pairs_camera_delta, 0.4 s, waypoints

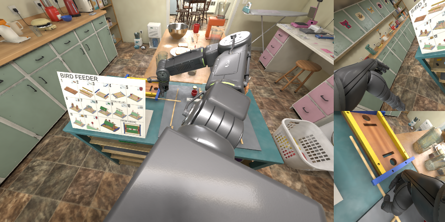R -28 -98 712, 7 86 51, -14 -50 85, 9, tips 15 24 90, 15 55 92, 5 37 62, -9 34 56, -18 33 50. L -502 212 298, -19 45 87, 68 70 -22, 81, tips 13 10 103, 18 -89 104, 3 -90 105, -11 -90 102, -24 -88 86. Base. Head -60 52. Camera 558, 0 -61 -79

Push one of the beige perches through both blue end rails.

R: position x=-4 y=-10 z=-4 rotation rx=-2.6 ry=-15.6 rz=-22.7 grip=+1 thumb thumb_x=+0 thumb_y=+0 thumb_z=+0 index index_x=+0 index_y=+0 index_z=+0 middle middle_x=+0 middle_y=+0 middle_z=-1 ring ring_x=+0 ring_y=+0 ring_z=-1 little little_x=+0 little_y=+0 little_z=+0 | L: position x=+0 y=+0 z=+0 rotation rx=+0.0 ry=-0.1 rz=+0.0 | base forward=+0 left=+0 turn_left=+0.0 | head pan=+0.1 tilt=+0.0
